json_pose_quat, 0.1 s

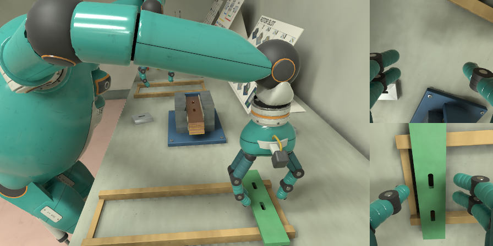R 490 -539 53, 0 0 -100, -99 11 0, 50, tips 0 -34 145, 12 33 147, -12 33 147. L 347 84 93, 0 0 -100, 97 24 0, 72, tips 0 46 145, 12 -44 147, -12 -44 147. Base. Camera 305 -941 401, 11 90 -43, 99 -15 -5
{"right": {"position": [0.490, -0.539, 0.053], "rotation": [0.002, 0.668, -0.744, -0.001], "gripper": 0.050, "thumb": [0.000, -0.034, 0.145], "index": [0.012, 0.033, 0.147], "middle": [-0.012, 0.033, 0.147]}, "left": {"position": [0.347, 0.084, 0.093], "rotation": [0.000, -0.618, -0.786, -0.001], "gripper": 0.072, "thumb": [0.000, 0.046, 0.145], "index": [0.012, -0.044, 0.147], "middle": [-0.012, -0.044, 0.147]}, "base": [0.000, 0.000, 0.000]}

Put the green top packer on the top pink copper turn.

{"right": {"position": [0.490, -0.540, 0.051], "rotation": [0.002, 0.669, -0.744, -0.001]}, "left": {"gripper": 0.073, "thumb": [0.000, 0.045, 0.145]}}
